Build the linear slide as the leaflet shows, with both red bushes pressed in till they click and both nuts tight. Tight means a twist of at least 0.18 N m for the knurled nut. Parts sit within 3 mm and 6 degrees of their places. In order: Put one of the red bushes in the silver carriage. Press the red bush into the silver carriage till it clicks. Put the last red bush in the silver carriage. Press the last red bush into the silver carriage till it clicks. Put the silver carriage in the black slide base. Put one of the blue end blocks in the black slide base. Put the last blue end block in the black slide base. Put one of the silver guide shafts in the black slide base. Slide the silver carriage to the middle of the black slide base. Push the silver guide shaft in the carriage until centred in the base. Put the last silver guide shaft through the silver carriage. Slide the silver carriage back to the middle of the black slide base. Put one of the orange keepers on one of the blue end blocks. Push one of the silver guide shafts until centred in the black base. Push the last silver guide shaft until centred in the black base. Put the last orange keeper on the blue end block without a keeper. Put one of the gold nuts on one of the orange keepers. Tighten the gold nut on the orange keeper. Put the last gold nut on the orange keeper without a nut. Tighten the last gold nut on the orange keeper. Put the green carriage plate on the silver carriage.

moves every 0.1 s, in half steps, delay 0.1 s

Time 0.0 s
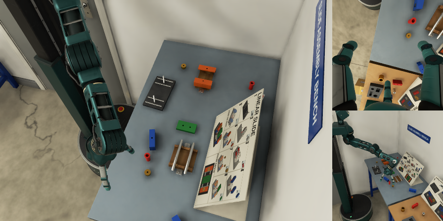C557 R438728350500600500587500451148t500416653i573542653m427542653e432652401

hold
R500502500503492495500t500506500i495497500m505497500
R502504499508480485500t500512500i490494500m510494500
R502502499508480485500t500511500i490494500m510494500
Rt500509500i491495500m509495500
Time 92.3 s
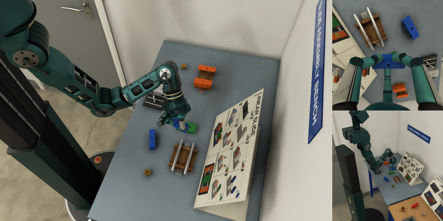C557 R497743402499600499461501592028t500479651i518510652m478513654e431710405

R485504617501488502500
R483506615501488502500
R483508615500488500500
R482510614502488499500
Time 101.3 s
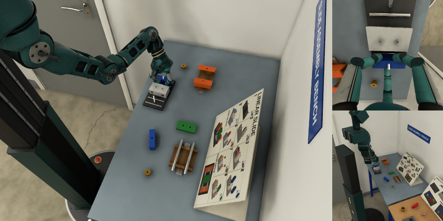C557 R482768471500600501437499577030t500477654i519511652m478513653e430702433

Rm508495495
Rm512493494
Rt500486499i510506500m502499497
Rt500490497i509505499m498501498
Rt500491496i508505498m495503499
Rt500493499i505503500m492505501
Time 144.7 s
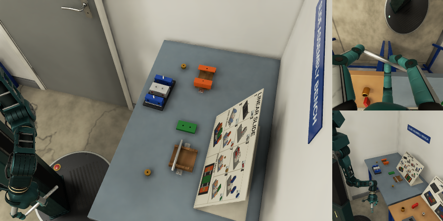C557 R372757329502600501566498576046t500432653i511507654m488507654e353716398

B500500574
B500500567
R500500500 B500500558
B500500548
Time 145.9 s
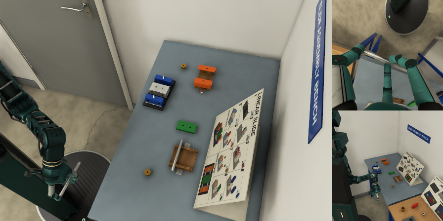C557 R394757348502600502539498592046t500432653i511507654m488507654e357716409

B549500502
B556500502
B562500503
B566500503
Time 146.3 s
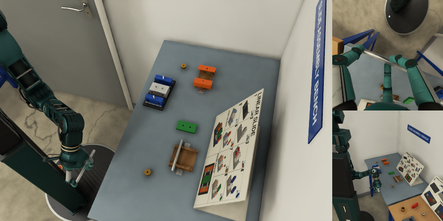C557 R410757363501600502539498592046t500432653i511507654m488507654e373716425

B570500503
B572500503
B572500504
B570500504
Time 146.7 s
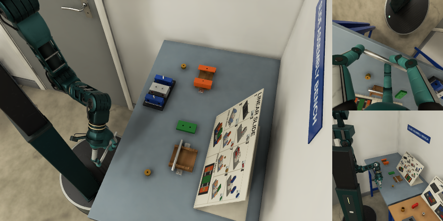C557 R432757383501600502538498592046t500432653i511507654m488507654e394716445

B568500503
B564500503
B557500503
B551500503
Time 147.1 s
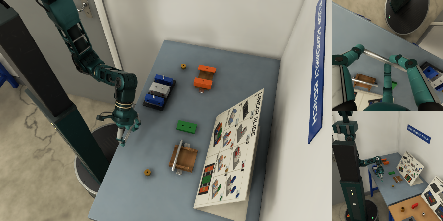C557 R452757403501600501537498593046t500432653i511507654m488507654e413716464

B543500502
B534500502
B524500501
B513500500
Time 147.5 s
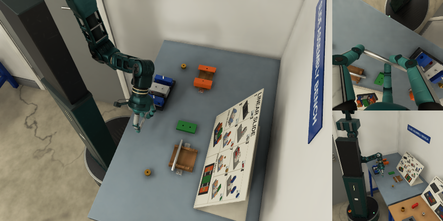C557 R465757416501600501537498593046t500432653i511507654m488507654e424716475

hold
hold
hold
hold
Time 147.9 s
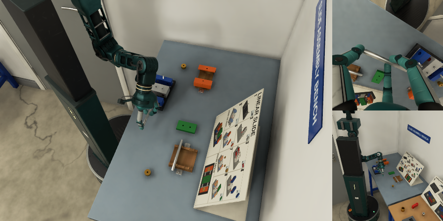C557 R465757416501600502537498593046t500432653i511507654m488507654e425716475

hold
hold
hold
hold
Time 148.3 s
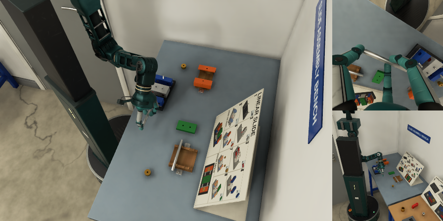C557 R466757417501600501537498593046t500432653i511507654m488507654e425716475

R511502482
R525508471
R533522477
R524536495
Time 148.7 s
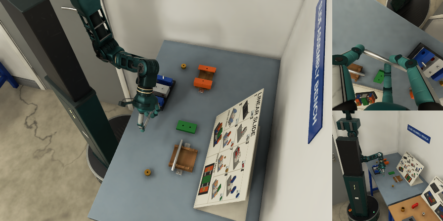C557 R469758413501600502537498593046t500432653i511507654m488507654e428715472

R503544519
R480544535
R476542534
R484534519
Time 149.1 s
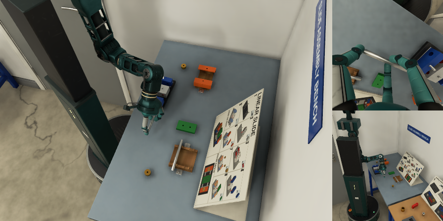C557 R469767417501600502537498593046t500432653i511507654m488507654e424716476

R495522507
hold
hold
hold
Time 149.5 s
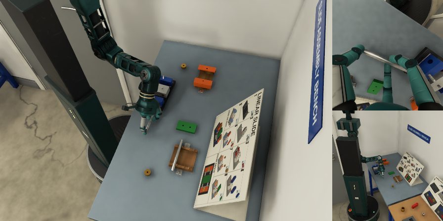C557 R468771418501600502537498593046t500432653i511507654m488507654e423716477

hold
hold
hold
R501500502
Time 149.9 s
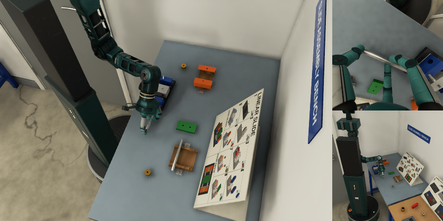C557 R467771418501600502537498593046t500432653i511507654m488507654e423716477

R504500505503502500500
R505500509
R505500512
R503500513502500499500
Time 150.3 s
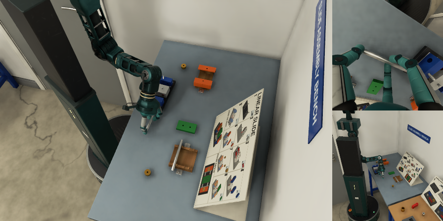C557 R468771419501600503538497593046t500432653i511507654m488507654e423716477

R504500510
R504500510
R505500512
R505498512
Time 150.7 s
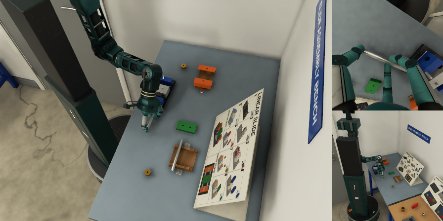C557 R469771421502600503538496593046t500432653i511506653m488507654e423716477

R505498512
R504498510
R504500510498500501500
R505500512
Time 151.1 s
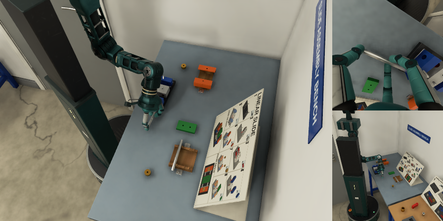C557 R470771424502600503538497593046t500432653i511506654m488507654e423716478

R505500512
R505498512
R505498512498500501500
R505498512
